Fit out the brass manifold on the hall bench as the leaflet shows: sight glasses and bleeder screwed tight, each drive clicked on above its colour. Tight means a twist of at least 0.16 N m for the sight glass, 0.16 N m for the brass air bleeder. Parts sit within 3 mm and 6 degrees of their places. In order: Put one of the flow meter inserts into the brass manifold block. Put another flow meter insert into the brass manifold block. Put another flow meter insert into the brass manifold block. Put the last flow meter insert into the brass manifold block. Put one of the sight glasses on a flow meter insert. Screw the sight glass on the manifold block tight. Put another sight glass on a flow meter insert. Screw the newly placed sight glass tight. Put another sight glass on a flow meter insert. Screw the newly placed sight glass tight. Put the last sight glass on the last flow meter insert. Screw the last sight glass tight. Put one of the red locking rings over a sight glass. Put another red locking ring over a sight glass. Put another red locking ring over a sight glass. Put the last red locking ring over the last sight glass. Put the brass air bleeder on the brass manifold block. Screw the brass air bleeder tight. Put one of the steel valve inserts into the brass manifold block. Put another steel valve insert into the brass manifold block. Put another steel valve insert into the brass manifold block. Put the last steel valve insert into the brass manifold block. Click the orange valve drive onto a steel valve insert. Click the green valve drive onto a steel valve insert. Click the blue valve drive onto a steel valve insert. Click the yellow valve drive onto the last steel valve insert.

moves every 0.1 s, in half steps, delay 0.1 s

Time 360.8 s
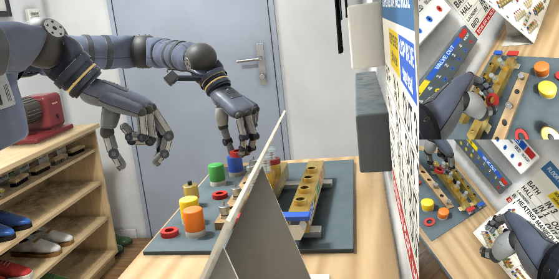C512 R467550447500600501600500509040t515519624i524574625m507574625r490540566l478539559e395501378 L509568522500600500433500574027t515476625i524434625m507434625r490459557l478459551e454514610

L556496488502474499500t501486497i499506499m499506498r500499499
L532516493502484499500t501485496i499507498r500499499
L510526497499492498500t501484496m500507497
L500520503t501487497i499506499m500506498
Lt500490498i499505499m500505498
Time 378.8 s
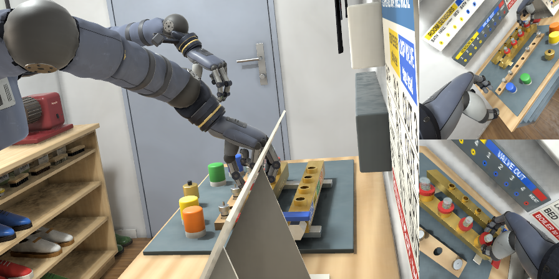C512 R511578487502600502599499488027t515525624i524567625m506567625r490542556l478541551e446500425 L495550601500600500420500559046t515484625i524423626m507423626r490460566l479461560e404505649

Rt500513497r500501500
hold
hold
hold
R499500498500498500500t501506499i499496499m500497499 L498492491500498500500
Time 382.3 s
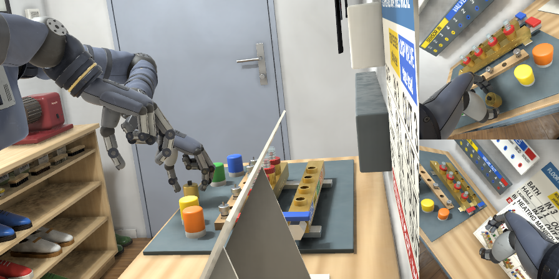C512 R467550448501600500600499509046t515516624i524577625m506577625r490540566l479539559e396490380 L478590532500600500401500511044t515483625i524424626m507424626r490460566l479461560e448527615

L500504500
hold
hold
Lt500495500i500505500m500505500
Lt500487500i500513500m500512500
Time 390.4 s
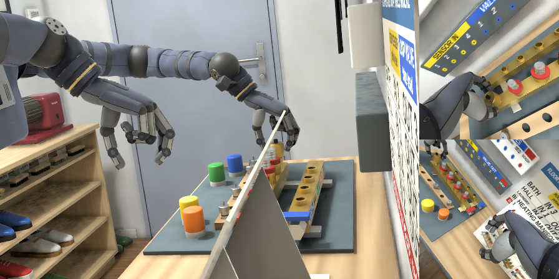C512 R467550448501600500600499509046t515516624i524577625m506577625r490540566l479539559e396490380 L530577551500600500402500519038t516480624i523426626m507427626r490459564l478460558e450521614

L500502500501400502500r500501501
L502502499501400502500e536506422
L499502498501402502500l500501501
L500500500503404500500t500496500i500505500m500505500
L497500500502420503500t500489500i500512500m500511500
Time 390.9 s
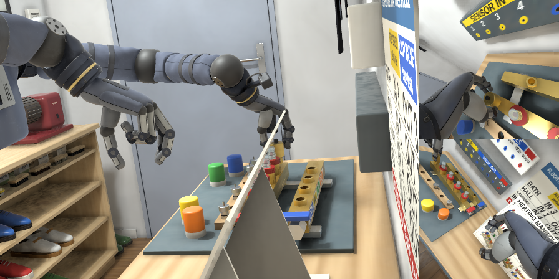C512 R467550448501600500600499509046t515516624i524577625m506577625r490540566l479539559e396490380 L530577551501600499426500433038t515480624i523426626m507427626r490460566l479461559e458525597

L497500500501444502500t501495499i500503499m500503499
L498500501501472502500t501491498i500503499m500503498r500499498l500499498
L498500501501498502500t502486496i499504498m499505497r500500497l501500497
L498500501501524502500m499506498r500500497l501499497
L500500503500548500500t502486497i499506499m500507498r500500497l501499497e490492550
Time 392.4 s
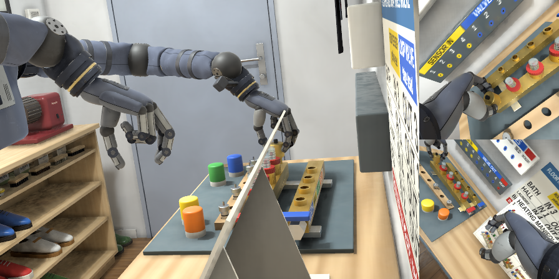C512 R467550448501600500600499509046t515516624i524577625m506577625r490540566l479539559e396490380 L530578551500600501410500543027t516474624i523432625m506433625r490459557l478459552e449520615

L501500502500572500500r499498499
L501500502499574498500
L501500502497580500500
L501502502498584501500
L502502499500576500500
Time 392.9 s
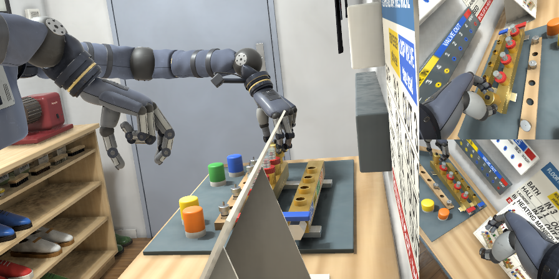C512 R467550448501600500600499509046t515516624i524577625m506577625r490540566l479539559e396490380 L530578551500600500459500591027t515474624i523432625m506432625r490457556l478458551e452523609

L502500499500562500500t498489497m500506498
L500500500t499495499i500503500m500503500
L500500500498496501500t500501500i500499500m500499500
L500502500500458500500t500501500i500498500m500498500e479500551
L501502502500428500500t500502500i500496500m500497500
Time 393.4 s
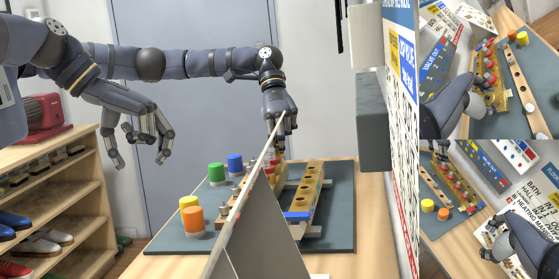C512 R467550448501600500600499509046t515516624i524577625m506577625r490540566l479539559e396490380 L530578551500600500497500600028t515475624i524432625m506432625r490457556l478458551e458524598

L498500501500418500500t500503500i500496500m500496500
L497498500500420500500
L498498497499424498500t500502500r500501501l500500501
L500500497497428500500m500499500r500502504l501502503
L499500498497430500500t500501500r500501503l501503504
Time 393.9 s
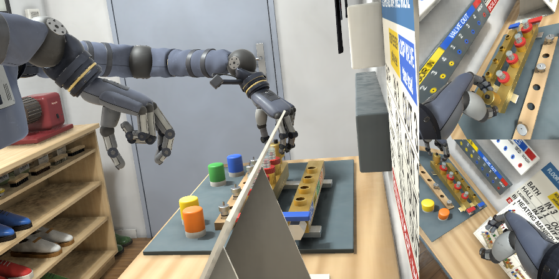C512 R467550448501600500600499509046t515516624i524577625m506577625r490540566l479539559e396490380 L530578551500600501432499574036t515479624i524427625m506427625r490457556l478458551e450521614

L500500500500430500500r500501506l500501504
L501500502500426500500t500501500l500500503
L502500499500416500500l500500503
L502500499500408500500r500500502
L502498499500400500500r500500502l500500502e532508443
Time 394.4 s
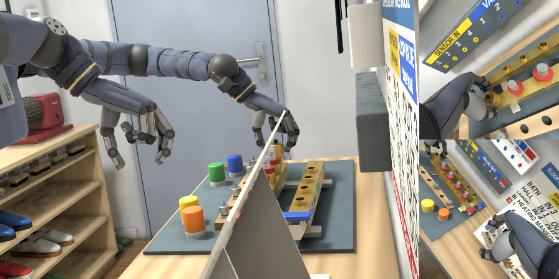C512 R467550448501600500600499509046t515516624i524577625m506577625r490540566l479539559e396490380 L529578551500600500401500512038t515480624i524427625m506427625r490459563l478460557e450521613

L502500499501394502500r500500502l501500501
L502500499501390502500
L499500498501392502500t500497500i500503500m500503500r500501501l501501501e537508399
L497500500503412500500t500489500i500511500m500511500
L497500500501436502500t500496500i500501500m500502500
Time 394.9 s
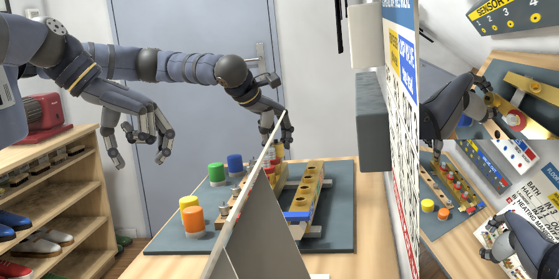C512 R467550448501600500600499509046t515516624i524577625m506577625r490540566l479539559e396490380 L530578551501600499436500423037t515479624i524428625m506427625r490459566l479461559e460524593

L497502500501466502500t501493498i499501499m500502498r500500498l500500498
L498502501501494502500t502488496i499502498m500504497r500500497
L500500503501522502500i499505499r500500497l501500497
L500498503500544500500t502488497i500505499m500506498r500500497l501499497
L500498503500570500500m500506499r500500497e482490572
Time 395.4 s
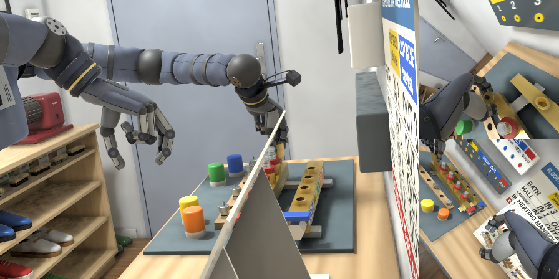C512 R467550448501600500600499509046t515516624i524577625m506577625r490540566l479539559e396490380 L530578551500600500454500411027t515474623i523432624m506432624r490460563l479461557e461524586

L501500502500592500500t500488498i500505499r500500497l500500498
L501500502500602500500m500505499r500500497l500500498
L501500502498606501500l500500498e464488582
L501500502498604501500r500499497l500499498
L498500501500600500500e471486555
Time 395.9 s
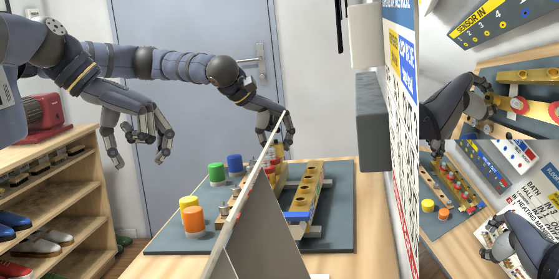C512 R467550448501600500600499509046t515516624i524577625m506577625r490540566l479539559e396490380 L530578551499600500403500474027t516474624i524432625m506433625r490460559l479460553e454522607

L498500501499592498500e479476541
L500500500497580500500t499488497r500499499l500499499
L501500502497574500500
L501500502499572498500
L501500502499570498500t499488497r499498499
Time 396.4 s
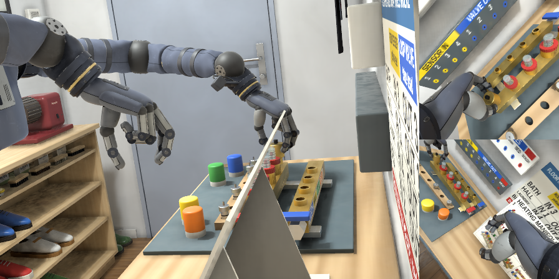C512 R467550448501600500600499509046t515516624i524577625m506577625r490540566l479539559e396490380 L529578551499600501416499554027t516474624i524432625m506432625r490459557l478459551e449518616

L501500502500570500500
L502500499500576500500
L500500500498582501500
L500502500498578501500
L500502500500566500500
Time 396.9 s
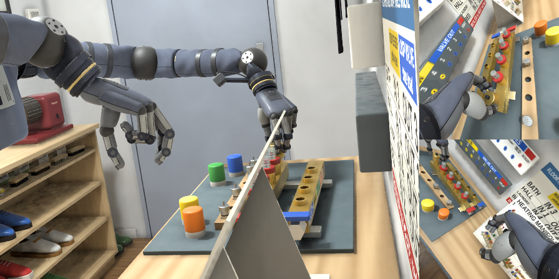C512 R467550448501600500600499509046t515516624i524577625m506577625r490540566l479539559e396490380 L530578551500600500471500596027t516474624i524432625m506432625r489457556l478459551e454523607

L500500500500544500500
Lt498489497
L500500500501504502500
hold
hold
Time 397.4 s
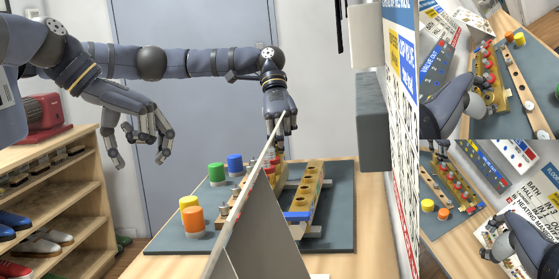C512 R467550448501600500600499509046t515516624i524577625m506577625r490540566l479539559e396490380 L530578551500600500504500600027t515474624i524432625m506432625r489457556l478459551e459523595

L500500500500488500500t499494499i500503500m500503499
L500500500500474500500t501500500i500500501m500501500
L501500502502446499500t501501500i500498500m500499500
L500500500500422500500t501502500i500497500m500497500e463494581
L497500500500416500500t500503500i500496499m500496500
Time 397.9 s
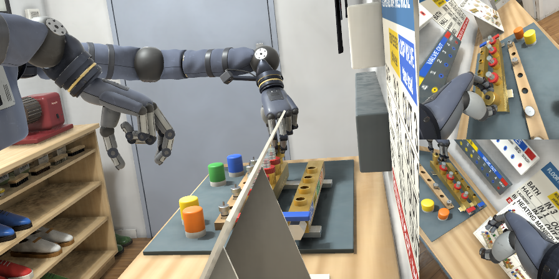C512 R467550448501600500600499509046t515516624i524577625m506577625r490540566l479539559e396490380 L530578551500600501482499598029t515475624i524431626m506431625r489457556l478459551e456524603

L497500500499422498500i500498500
L499500498499426498500t500503500m500498500r500502502l500500502
L500500497498428501500r500501504l501503503e489492518
L500500497498430501500i499499500r501503504l501502505
L500502500500430500500r500501505l500501502
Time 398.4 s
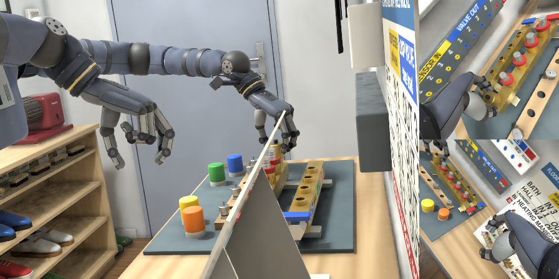C512 R467550448501600500600499509046t515516624i524577625m506577625r490540566l479539559e396490380 L530578551500600500420500561037t515479624i524428625m506427625r490458558l478460553e449520615

L501498502502424499500r500500504l500500502
L501498502500414500500r500500504l501500502
L502500499500406500500r500500502l501500502
L502500499500398500500r500500502l501500502e534510436
L502500499502392499500l500500502
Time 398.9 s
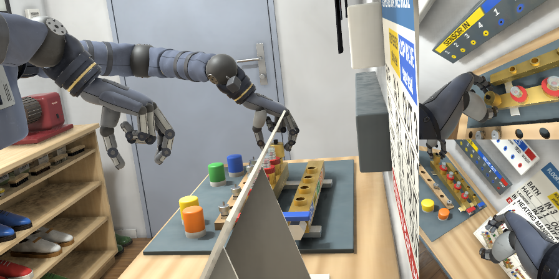C512 R467550448501600500600499509046t515516624i524577625m506577625r490540566l479539559e396490380 L530578551500600500401500488038t515479624i523427625m506427625r490460564l479461557e452521610

L499500498503390500500
L497500500501396502500t500495500i500505500m500506500r500500501e534508402
L497500500501418502500i500506500
L497500500501444502500t500495499i500502499m500502499r500500499
Lt501491498i500501499m500501498r500500497l501500498
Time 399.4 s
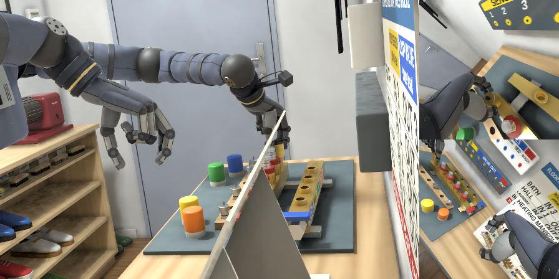C512 R467550448501600500600499509046t515516624i524577625m506577625r490540566l479539559e396490380 L530578551501600500451500413031t515477624i523431625m506431625r490460566l478461559e461524588

L500500500501504502500t502487497i500503499m500504498
L501500502501530502500t502489498r500500497l501499497
L501500504500552500500t501489498i499506499m500505499r500500497
L502500503500578500500t501488497m500505499r500500497l500500498e479488579
L502500503500596500500r500500497l500500498
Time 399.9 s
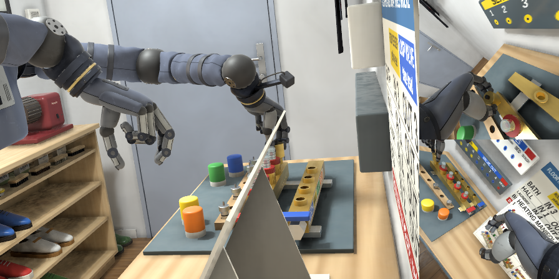C512 R467550448501600500600499509046t515516624i524577625m506577625r490540566l479539559e396490380 L529578551500600500442500418027t515474624i523432624m506432624r490460562l479460556e460524590

L501500502498604501500l500500498
L501500502498604501500t500487497r500499497l500499498e463484581
L500500500500602500500l500499498
L500500500499598498500
L500500500497588500500t499487497r500499498l500499498e481482534
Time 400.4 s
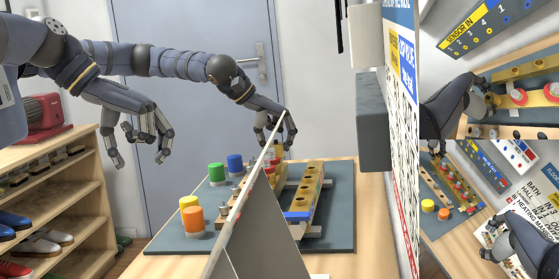C512 R467550448501600500600499509046t515516624i524577625m506577625r490540566l479539559e396490380 L530578551499600501400499498027t516474624i523432624m506433624r490459558l478459553e452520611

L500500500497578500500
L503500500499574498500
L503500500499572498500r499499499
L502500499500570500500
L502500499500572500500
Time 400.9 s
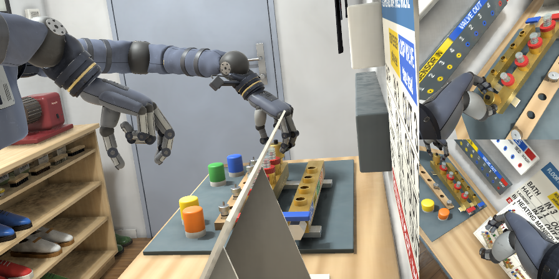C512 R467550448501600500600499509046t515516624i524577625m506577625r490540566l479539559e396490380 L530578551500600501426500567027t515474624i523432625m506432624r490458556l478458551e450519615

L502500499498578501500
L500500500498582501500
L500500500500574500500
L500500497500560500500t499490498i500505499m500504499
L499500498500528500500t499496499i500502500m500502500
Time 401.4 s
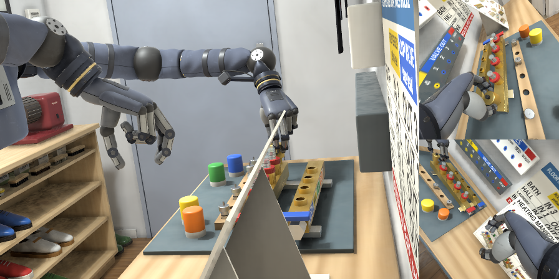C512 R467550448501600500600499509046t515516624i524577625m506577625r490540566l479539559e396490380 L530578551500600500488500599027t515474624i523431625m506432624r490457556l478458551e456523601

L499500498500492500500t500501500i500499500m500499500
L500500500501456502500t500501500i500498500m500498500
L498500501500426500500t500502500i500496500m500496500
L497502500500416500500e462490576
L497500500500420500500i500499500
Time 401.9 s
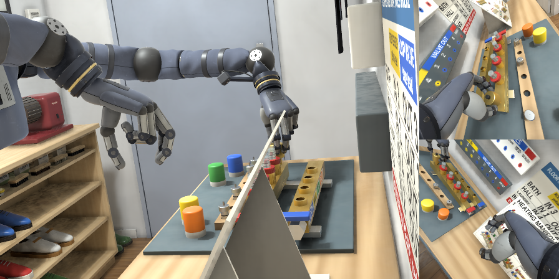C512 R467550448501600500600499509046t515516624i524577625m506577625r490540566l479539559e396490380 L530578551500600501462499592033t515477624i524428625m506429625r490457556l478458551e452522610

L499498498499426498500t500502500m500499500r500502503l500501501
L500498497499428498500t500502500i500499500m500499500r500502506l501502505
L500500500498428501500t500502500r500501504l500501504e494494509
L500500500498430501500r500499505l500501503
L500500500500426500500m500499500r500500505l501502503
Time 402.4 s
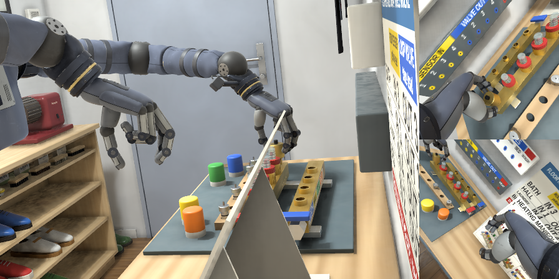C512 R467550448501600500600499509046t515516624i524577625m506577625r490540566l479539559e396490380 L529578551500600501414499552036t515479624i524427625m506427625r490459560l478460555e449519616

L500500500500416500500l501501503
L502500499500406500500
L502500499502400499500r500500501l500500501e534508439
L502500499502394499500l500500501
L502498499500390500500
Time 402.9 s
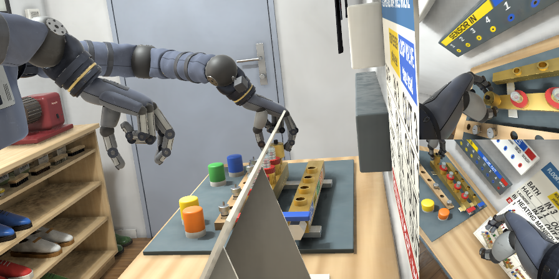C512 R467550448501600500600499509046t515516624i524577625m506577625r490540566l479539559e396490380 L529578551500600499404500473038t515479624i524427625m506426625r490459565l478461558e454521607

L499500498501394502500t500496500i500503500m500503500l501499501e535510401
L497500500502414503500t500489500i500511500m500511500
L497500500502438503500t500495501i500505501m500505501
L498500501501468502500t501497499i500498500m500499500
L498502501500498500500t502492497i499499499m500500498r500500497l500500498
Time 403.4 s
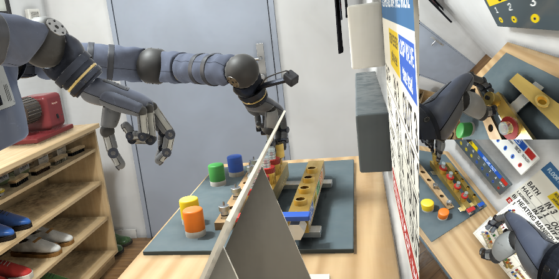C512 R467550448501600500600499509046t515516624i524577625m506577625r490540566l479539559e396490380 L530578551500600500458500409028t514476625i524433626m506432626r490459566l479461559e461524585

L498502501500524500500t502488496i499503498m500504497
L500500503500546500500r500500497l501500497
L501500504500574500500t500488497i500506499m500505499r500500497e481488574
L501500504500594500500l501499498
L501498504500602500500r500500497l500500498
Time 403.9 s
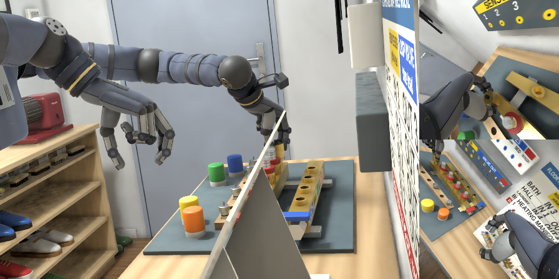C512 R467550448501600500600499509046t515516624i524577625m506577625r490540566l479539559e396490380 L529578551500600500432500426027t515474624i523431624m506432624r490459562l479461556e459523594

L500500503500604500500l500500498e463484583
L501500502500604500500r500499497l500500498
L501500502500600500500l500499498
L501500502497590500500e479480539
L501500502497580500500t499488497r500499498l500499498
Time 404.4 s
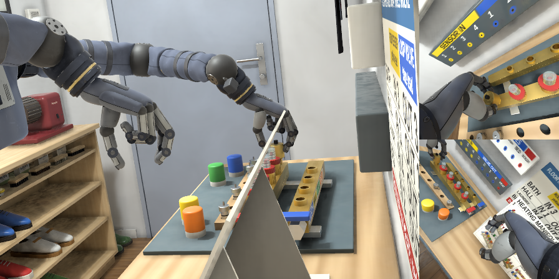C512 R467550448501600500600499509046t515516624i524577625m506577625r490540566l479539559e396490380 L529578551500600501401500513027t516474624i524432625m506432624r490459558l479460553e451520613

L501500502499574498500
L501500502500570500500
L501500502500570500500
L503500500497572500500
L503500500498576501500
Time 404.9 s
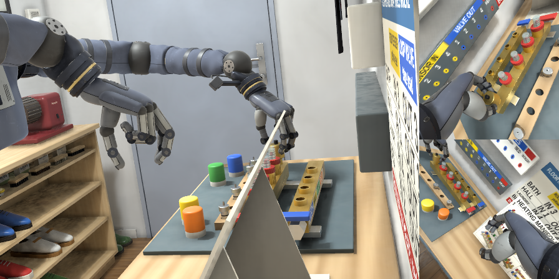C512 R467550448501600500600499509046t515516624i524577625m506577625r490540566l479539559e396490380 L529578551500600501433499574027t515473624i524432625m506432625r490458556l478459551e450519614

L503500500500580500500
L502500499500576500500
L502500499500564500500
L502500499498544501500
L500498497498520501500
